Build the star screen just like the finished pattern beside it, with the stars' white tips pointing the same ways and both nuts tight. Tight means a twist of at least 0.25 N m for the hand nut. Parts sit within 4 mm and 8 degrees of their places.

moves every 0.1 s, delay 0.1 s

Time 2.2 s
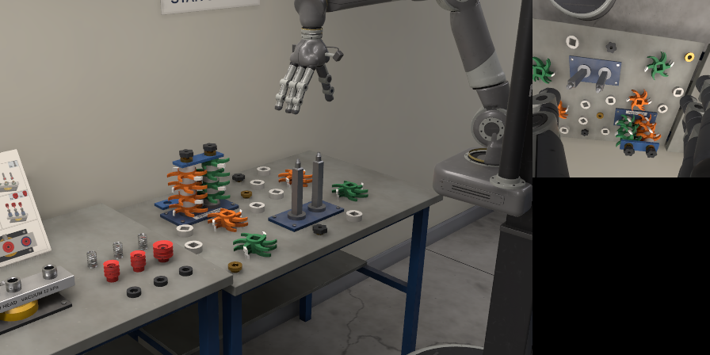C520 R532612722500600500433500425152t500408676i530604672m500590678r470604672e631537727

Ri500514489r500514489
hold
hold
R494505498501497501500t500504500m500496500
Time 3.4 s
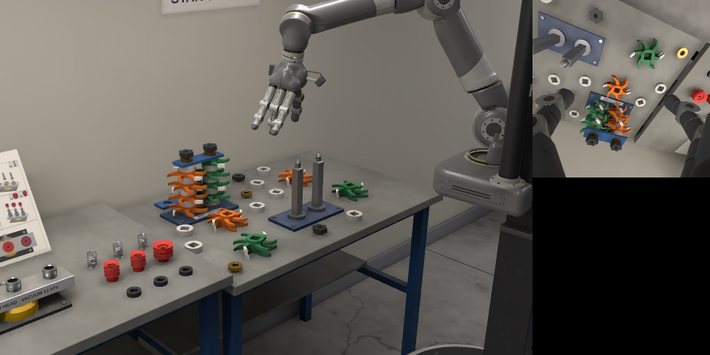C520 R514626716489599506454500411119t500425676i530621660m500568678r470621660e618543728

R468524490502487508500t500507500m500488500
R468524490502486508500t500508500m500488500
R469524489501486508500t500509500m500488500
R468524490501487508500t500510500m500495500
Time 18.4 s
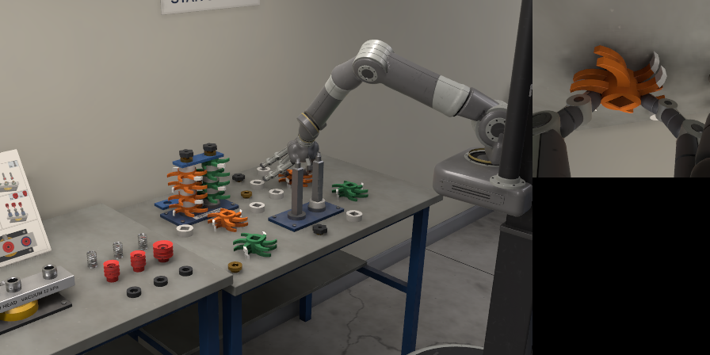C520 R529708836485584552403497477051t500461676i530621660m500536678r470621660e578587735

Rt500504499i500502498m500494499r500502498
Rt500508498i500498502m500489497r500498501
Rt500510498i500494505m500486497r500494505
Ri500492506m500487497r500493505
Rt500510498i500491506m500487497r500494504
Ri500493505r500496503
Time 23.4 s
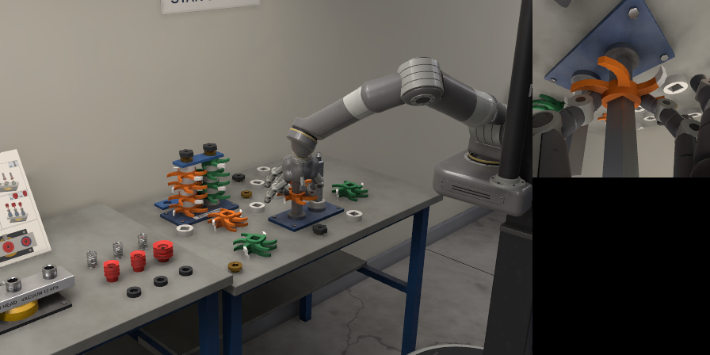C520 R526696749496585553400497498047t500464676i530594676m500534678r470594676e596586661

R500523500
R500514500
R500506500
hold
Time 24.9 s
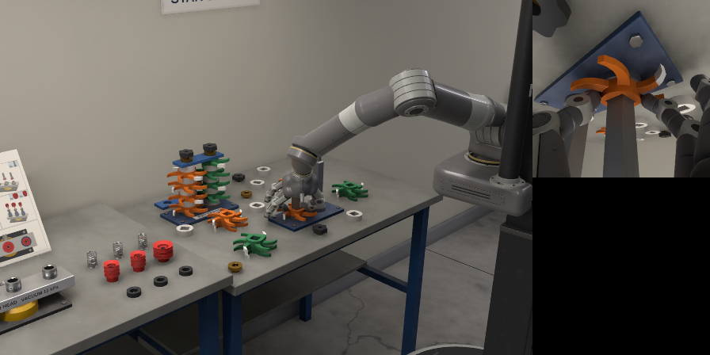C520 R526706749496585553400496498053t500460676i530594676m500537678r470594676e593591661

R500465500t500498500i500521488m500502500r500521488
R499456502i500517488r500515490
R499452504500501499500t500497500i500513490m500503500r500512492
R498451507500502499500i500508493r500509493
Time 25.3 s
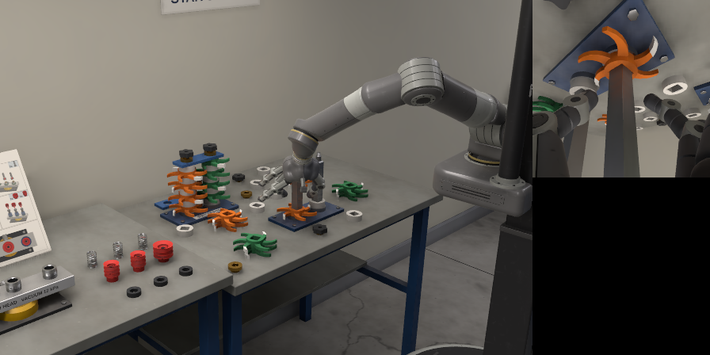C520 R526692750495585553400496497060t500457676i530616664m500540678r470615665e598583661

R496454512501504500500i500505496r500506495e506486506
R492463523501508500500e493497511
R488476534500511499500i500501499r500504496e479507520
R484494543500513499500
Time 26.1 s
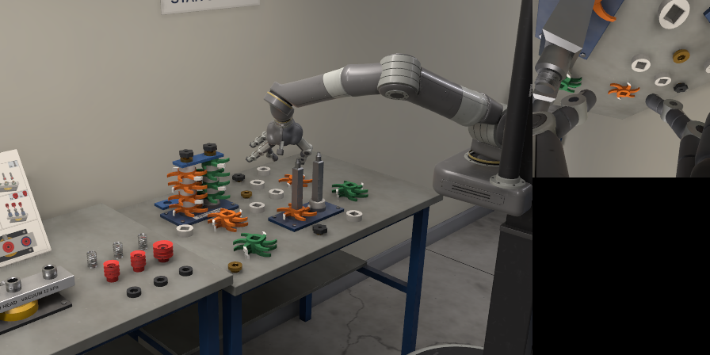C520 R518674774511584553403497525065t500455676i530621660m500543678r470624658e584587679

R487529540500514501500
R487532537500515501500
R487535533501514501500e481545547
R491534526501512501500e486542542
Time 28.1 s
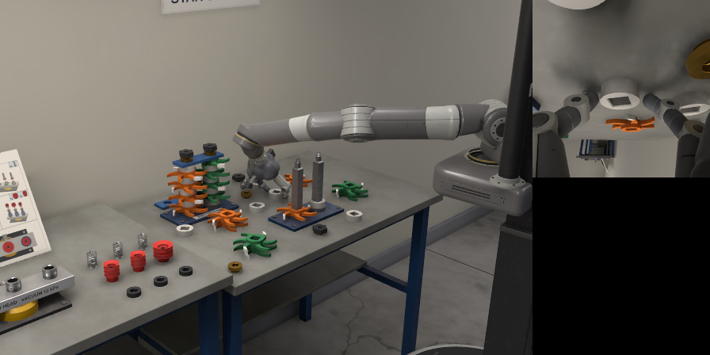C520 R509713800532584544422496563057t500459676i530621660m500539678r470625657e568629719

Rt500505500m500495500
Rt500505500m500495500
Rt500505500m500495500
Rt500503499m500496499
Rt500507498i500501499m500489497r500496503
Rt500511497i500497503m500483495r500493506
Rt500512497i500493505m500482495r500493506
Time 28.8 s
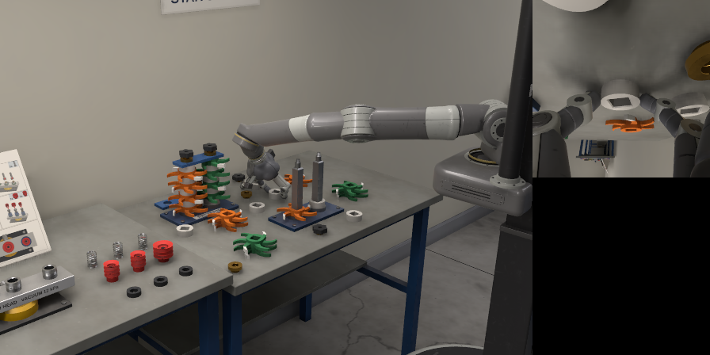C520 R509713800532584544422497563048t500462676i530620661m500533678r470624658e568629720

R500501500t500513497i500492506r500492506
Ri500492506r500492506
Ri500492505r500492506
R500499500i500493504r500492505
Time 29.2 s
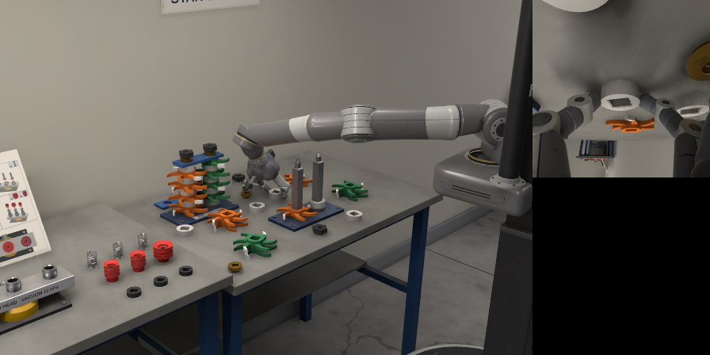C520 R509713800532584544422497563046t500463675i530612667m500533678r470614665e568629720

R500495500i500497502r500492505
R500488499500499500500i500494504m500482495r500492505
R502476496500496500500i500493504r500492505
R504466491500493500500i500497502
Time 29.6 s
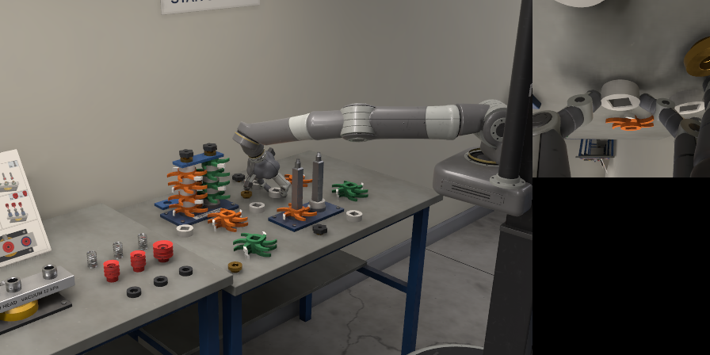C520 R509711800531584545422497562046t500463675i530607671m500533678r470605671e568627718

R506463482500488500500e505463457
R508464477500484500500i500499500r500499500e510461449
R510466474501482499500i500500499
R511468473501482499500
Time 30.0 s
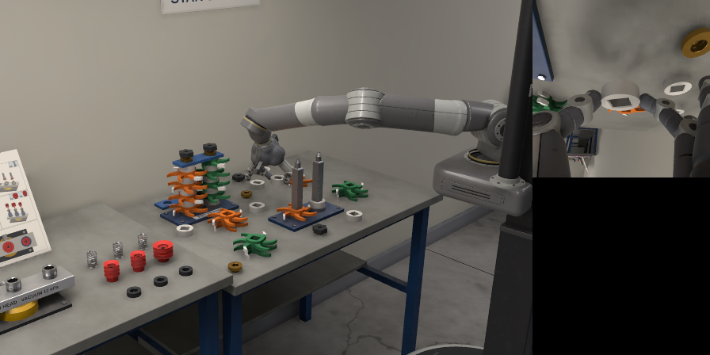C520 R511696793523584549412496547046t500463675i530603673m500533678r470599675e570611701

R511469473500482499500i500497501r500498501
R511468473500482499500i500494503r500497501
R511468472501483499500
R511468472501483500500i500495502r500497501
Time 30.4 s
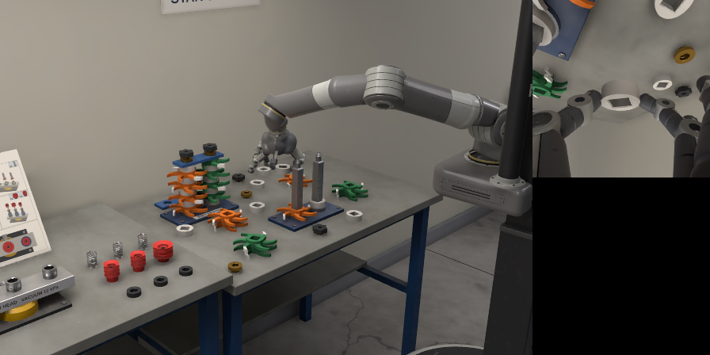C520 R515682782508584554402496520046t500463675i530600674m500533678r470598675e580591684

R511468472500482500500
R511468472500482499500
R511470472500483499500e537465486
R511471472500483499500
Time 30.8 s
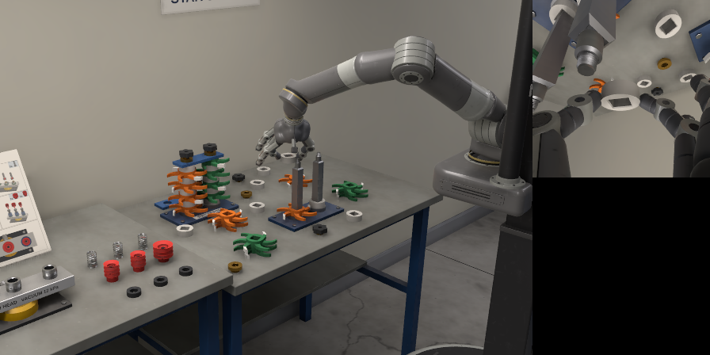C520 R520668769492584554400496492046t500463675i530594676m500533678r470595676e596572674

R511473472500482499500
R511477473500483500500
R510486476500485500500
R508494479500487499500
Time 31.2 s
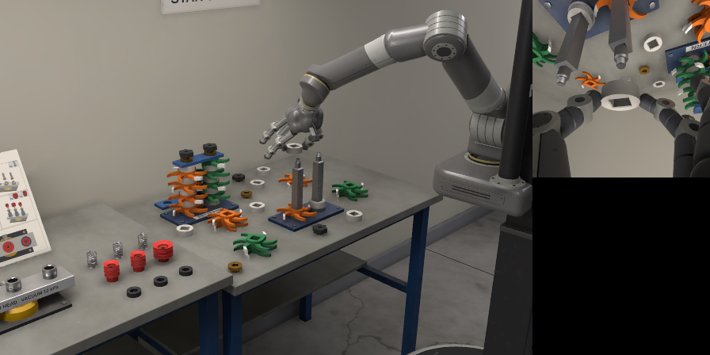C520 R524656756478584550406496466046t500463675i530594676m500533678r470595676e614557672

R504504487500492499500
R502510494500496500500
R501508498
hold
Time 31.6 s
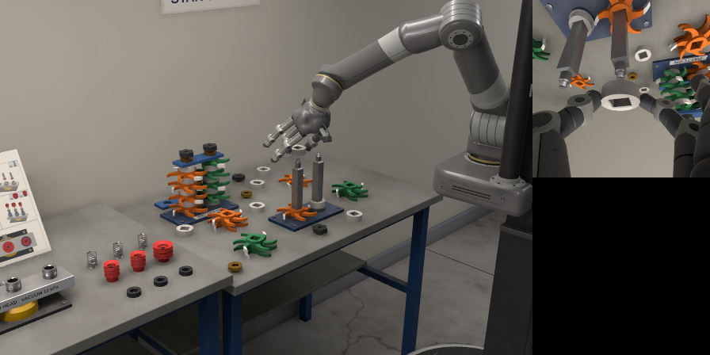C520 R527656750472584547412497453046t500463675i530594676m500533678r470595676e621552673

hold
R500500500
R500501500
R500506500
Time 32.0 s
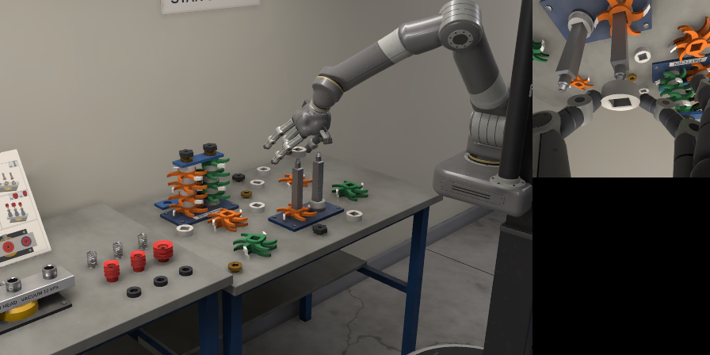C520 R527658750472584547412496453046t500463675i530594676m500533678r470595676e621552673

R501512500500499500500
R501516499
R501517499
R501516499
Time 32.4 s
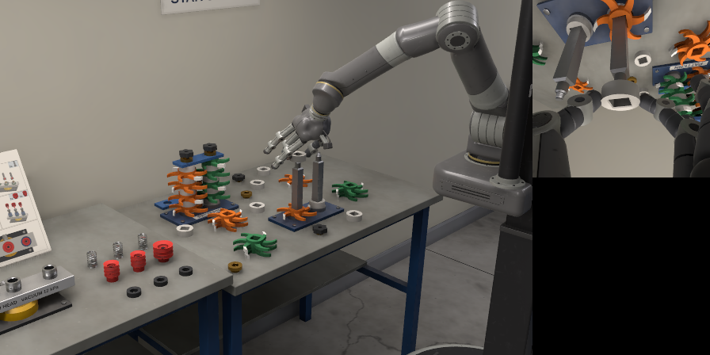C520 R527662750471584547412497452046t500463675i530594676m500533678r470595676e619553673

R501515500
R501517500
R500521499
R500527500
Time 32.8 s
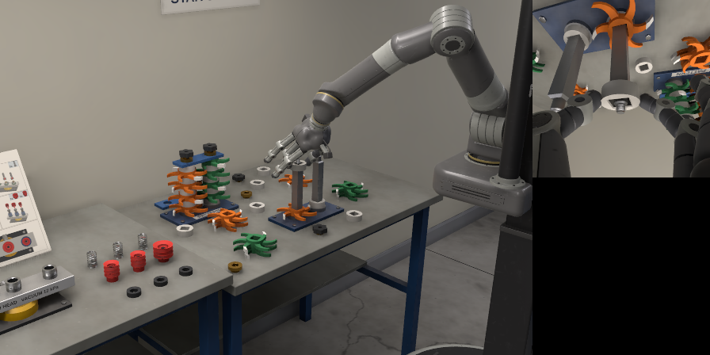C520 R527670749471584547412496452046t500463675i530594676m500533678r470595676e615556673

R500533500
R500536500
R501538500
R501537500
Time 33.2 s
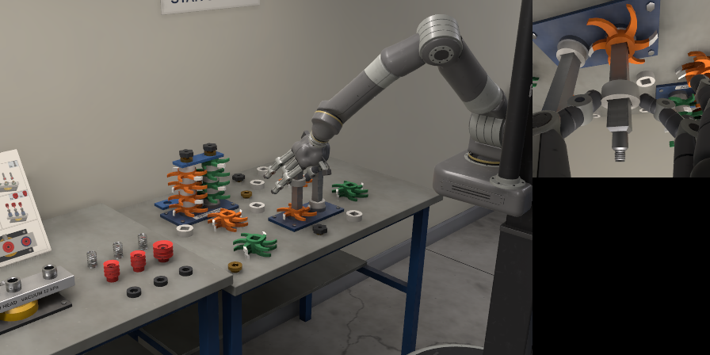C520 R527684749471584547412497452046t500463675i530594676m500533678r470595676e607562672

R501534500
R500527500
R500519500
R501512500
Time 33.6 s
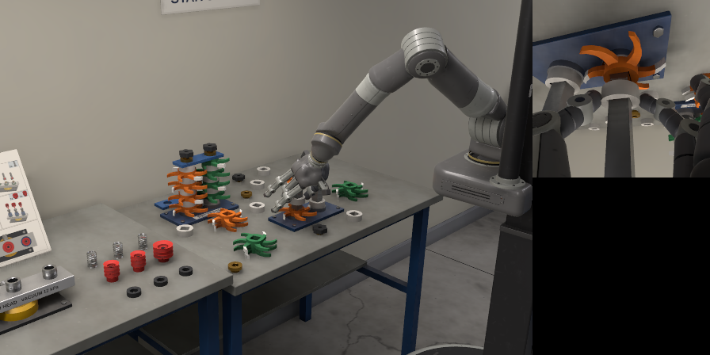C520 R527699749471584547412497452046t500463675i530594676m500533678r470595676e599570673

R500506500
R500502500
hold
hold
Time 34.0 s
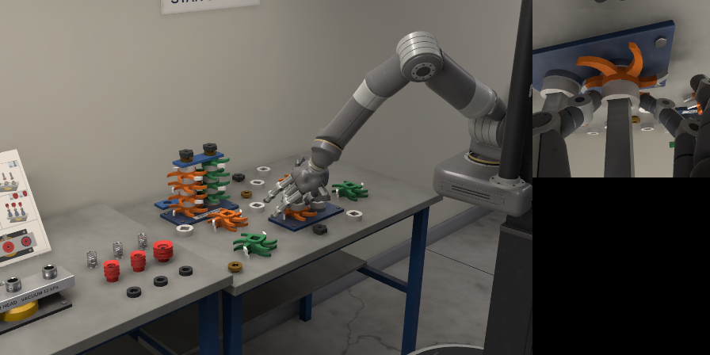C520 R527702749471584547412496452046t500463675i530594676m500533678r470595676e597572673

R500500500t500506499m500491498
R500501500t500501500m500499500
R500500500t500498500m500501500
R500498500t500497500m500503500
R501494499t500496500m500503500
R503489497t500494500i500509496m500507500r500508496
R508482490500499500500t500496500i500517491r500518490e517490488
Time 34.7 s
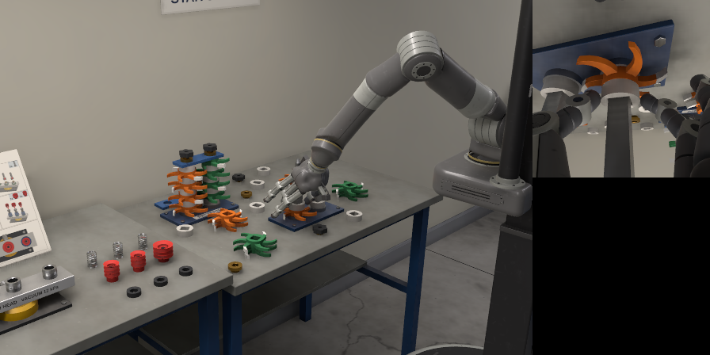C520 R527701749471584546412496452052t500460676i530594676m500536678r470595676e598571673

R514477483500497500500i500517491m500504500r500520488e526484484
R522477482501493500500i500516489r500518488e530474495
R528480490501488499500i500515489r500513490e529466512
R527486505500485499500i500512491r500509493e521464532
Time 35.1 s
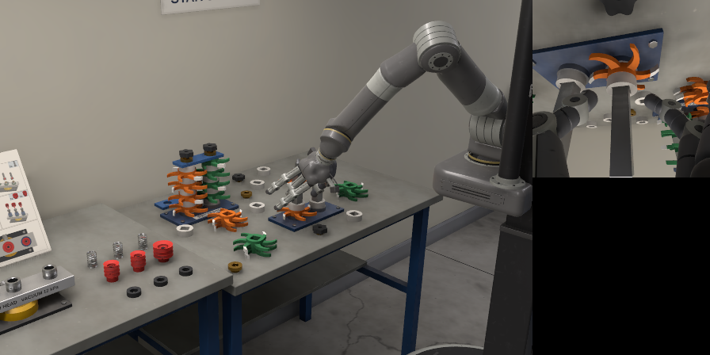C520 R533692743468583545415496447061t500457676i530612667m500541678r470615665e608563670

R523492517500484500500r500506495
R518495522500484500500i500502498
R516496524499485499500i500501498
R515496524499486500500e508481554
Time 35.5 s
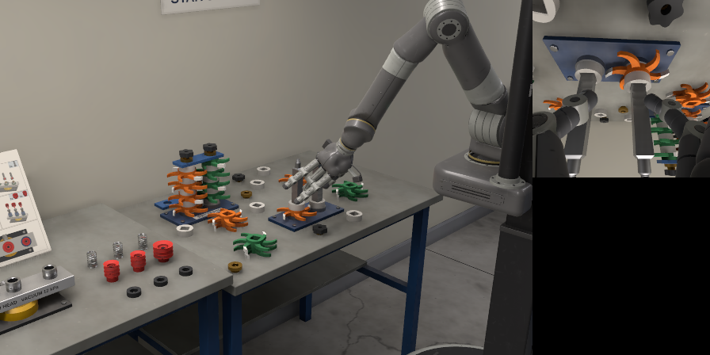C520 R543688748459583537430497428061t500457676i530623659m500541678r470624658e615548688

R515496525500486500500i500504496e509486547
R515497524500486500500i500505496e509489544
R514498526499486500500e509492542
R514498527499486500500e508495538
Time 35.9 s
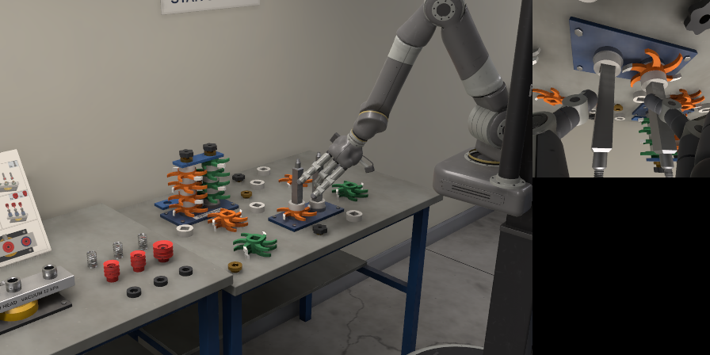C520 R549686758452583527448498415061t500457676i530621660m500541678r470624657e619542709

R515498527499485500500e507497533
R517499528499484500500e504500530
R517500530500484500500
R518501532500484500500
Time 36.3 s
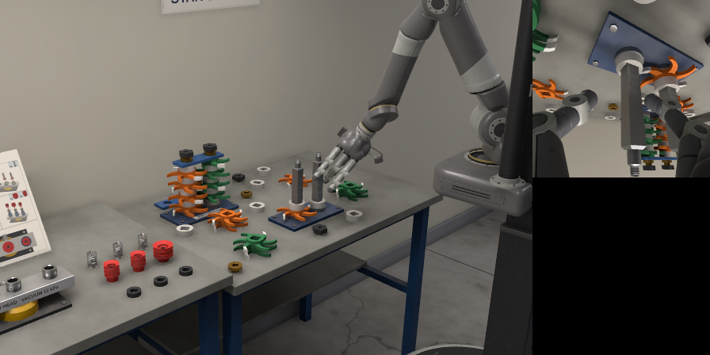C520 R556685770447584514469497405061t500457676i530625657m500541678r470624657e621540724

R518501533500483500500
R518502533499483499500
R518503533499483499500
R518505534500482500500
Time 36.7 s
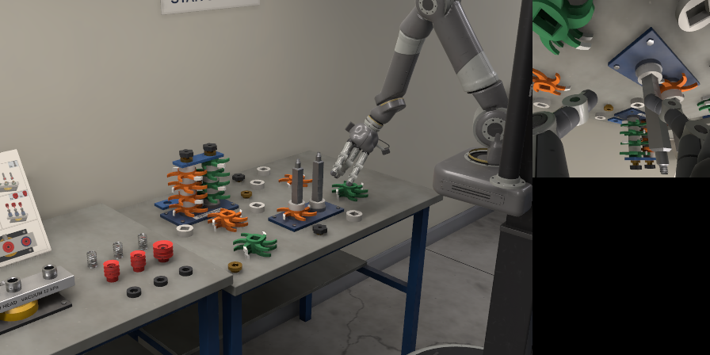C520 R563686782445583503491497400061t500457676i530625657m500541678r470624657e620543736

R518507534500482500500
R518509534500483500500
R516513531500485500500
R514518526500487500500
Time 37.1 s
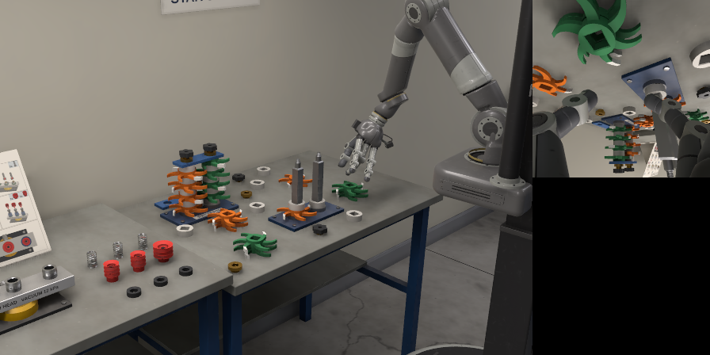C520 R571688797447584487518497402061t500457676i530625657m500541678r470624657e616551751

R510518518500491500500
R505516509500496500500e491516514
R501510503
hold
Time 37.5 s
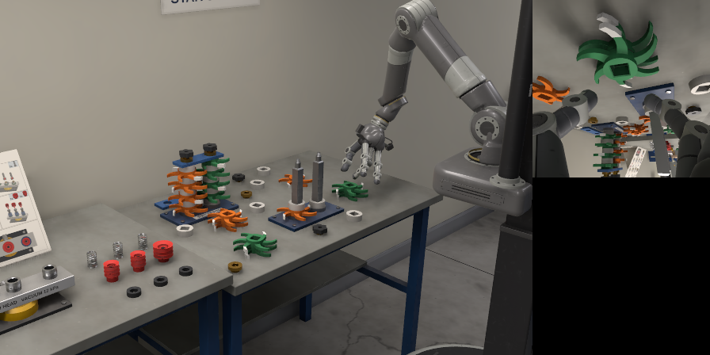C520 R576696807450584478535496406061t500457676i530625657m500541678r470624657e611560762

R500500500
hold
hold
R500505500
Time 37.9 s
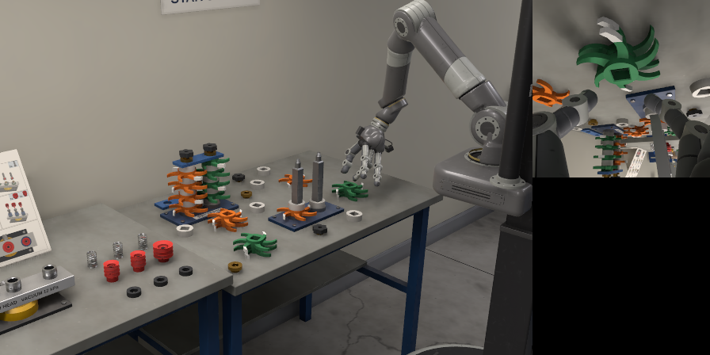C520 R576697807450584478535496406061t500457676i530625657m500541678r470624657e611561762

R500514500
R500520501
R500521501t500501500m500499500
R501517500t500505500m500495500
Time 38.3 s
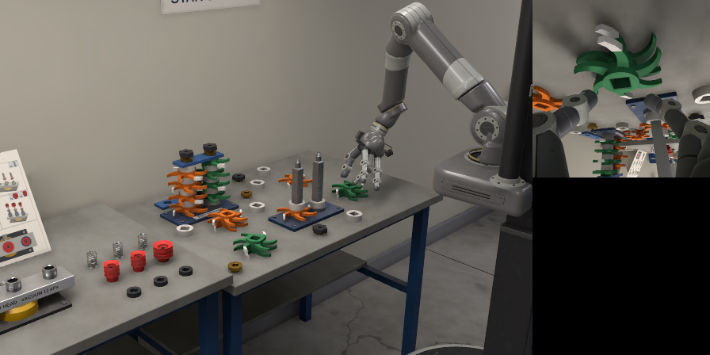C520 R576702807450584478535496406061t500457676i530625657m500541678r470624657e609564765

R501512500
R501507500t500505500m500495500
Rt500505500m500495500
Rt500505500m500495500
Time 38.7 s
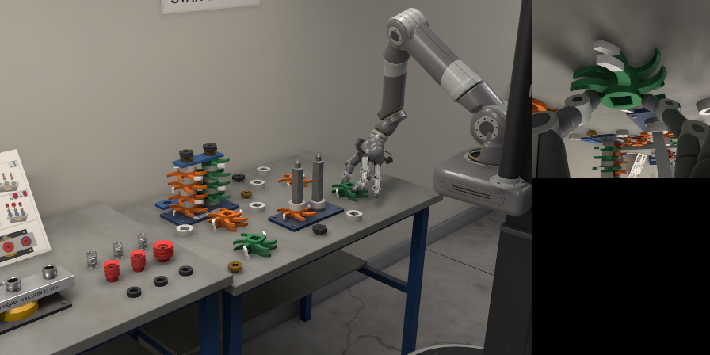C520 R576708807450584478535496406054t500460676i530625657m500537678r470624657e607568767

Rt500499500m500495500
Rt500502500i500499501m500496499
R499501500t500504499i500497503m500492498r500496504
Rt500505499i500494505r500493506
Rt500506499i500494505m500492498r500493506
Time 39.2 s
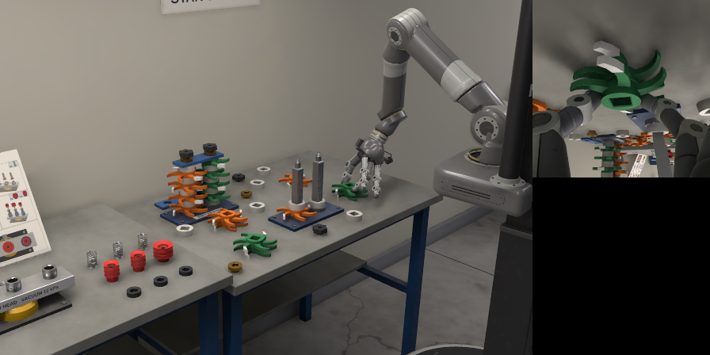C520 R576708807450584478535496406049t500462676i530624658m500535678r470623658e607568767

Rt500507499i500494505m500492498r500494505
Rt500507499i500492506m500490498r500493505
Rt500508499i500492506m500489498r500493505
R501497500t500508498i500492506m500488497r500493505
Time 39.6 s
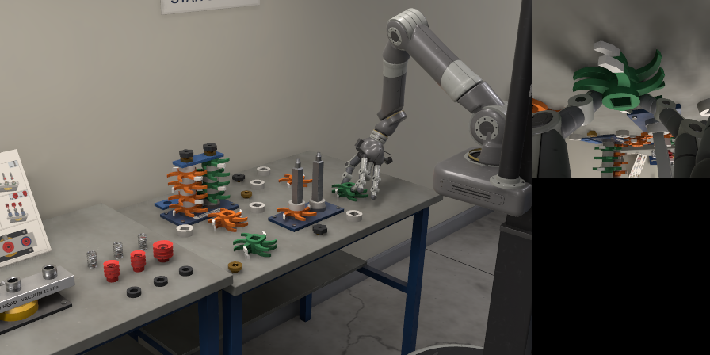C520 R576709807450584478535496406045t500464676i530615665m500533678r470614665e607568767

R501491500t500509498i500492505m500487497r500492505
R500480499t500509498i500493504m500487497r500492505
R500469499500499500500t500509498i500495503r500493504
R499459499t500509498i500494503r500494503
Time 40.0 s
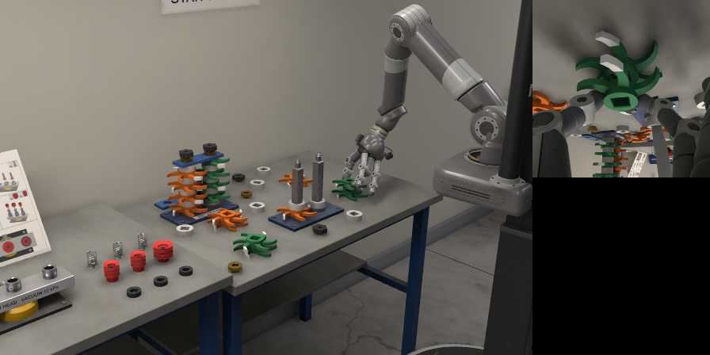C520 R576702807450584478535497406040t500466675i530606671m500530677r470605671e609565765

R498453499t500509498i500494503m500489497r500495503
R497451497500499500500m500489497r500495503
R496451495500497500500i500495502r500495502
R492454490500495500500i500495502r500498501e515479475
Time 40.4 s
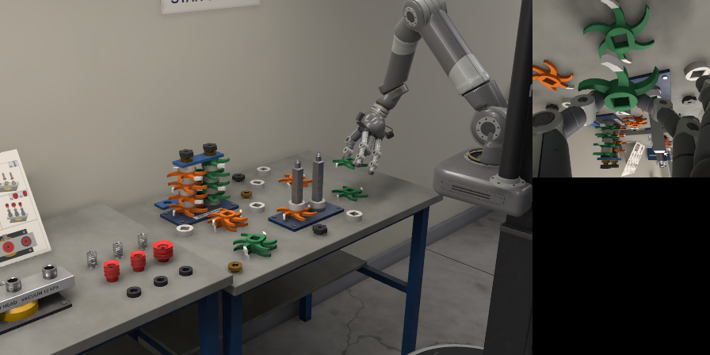C520 R575682806450584478536497407039t500467675i530600674m500529677r470600675e616553756

R486457484500494500500
R479464477500493500500i500497501r500498501
R475473470500492500500
R471481466500493500500r500498500
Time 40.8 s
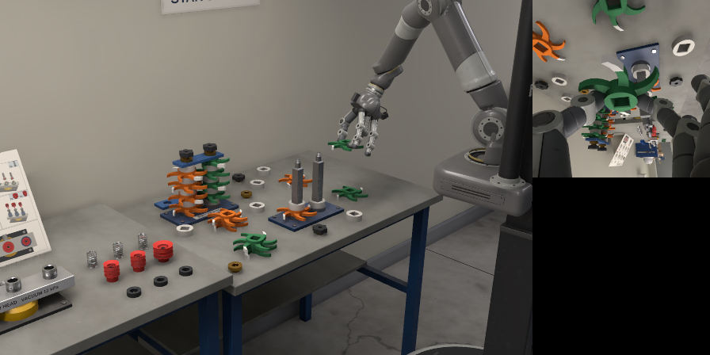C520 R569665797453584474545498411039t500467675i530595676m500529677r470597676e623544744

R469484464499494500500
R470486463499496500500r500499500
R470488463500497500500
R472491465
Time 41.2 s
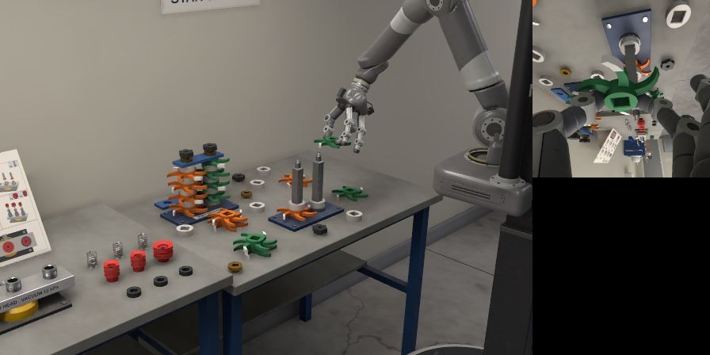C520 R556658781455584470551497414039t500467675i530594676m500529677r470595676e626540735

R475495469
R482500478500499501500
R489505487
R495505493
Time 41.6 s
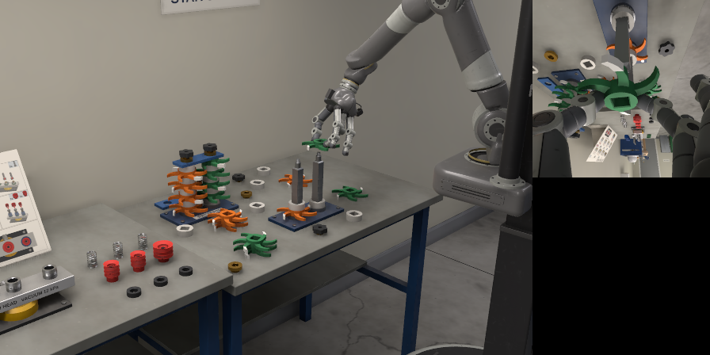C520 R546657770455584470553498415039t500467675i530594676m500529677r470595676e627538730

hold
R501500500
hold
hold
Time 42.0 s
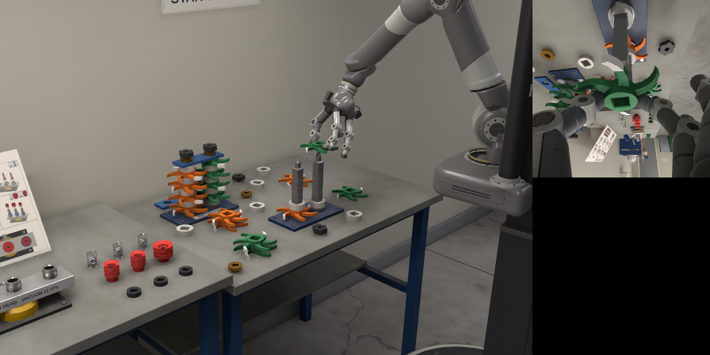C520 R545658768455584470553498415039t500467675i530594676m500529677r470595676e626539730

R500504500500500499500
R500509500501500498500
R499514500501500498500
R500517500501500498500
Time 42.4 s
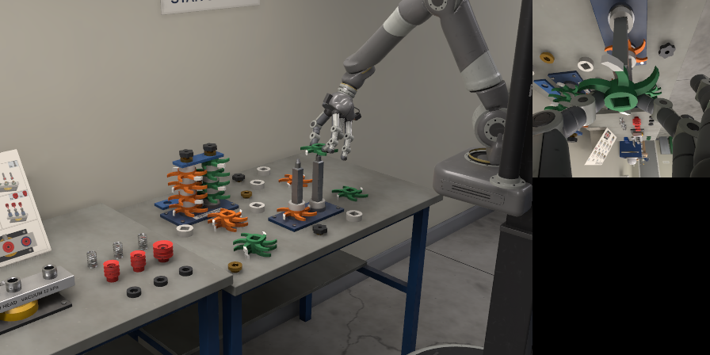C520 R545661768457585470553498415039t500467675i530594676m500529677r470595676e625539730

R500517500
R500515500501500499500
R500515500
R500518500
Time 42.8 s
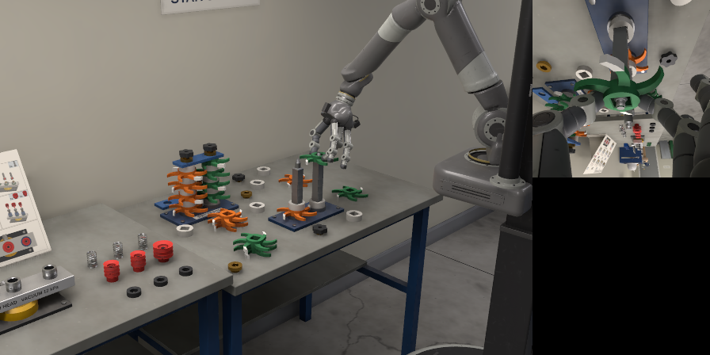C520 R545668768459586471553497415040t500467675i530594676m500531678r470595676e620542731

R501525500500501501500
R501532500e480514508
R501536500499500502500e477517511
R501539500
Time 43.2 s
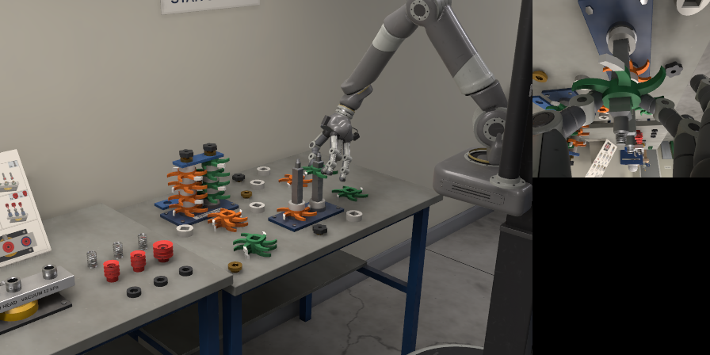C520 R545678769458586471553498415043t500466676i530594676m500532678r470595676e614546734

R501538500499500501500
R501536499
R501531499
R501524500
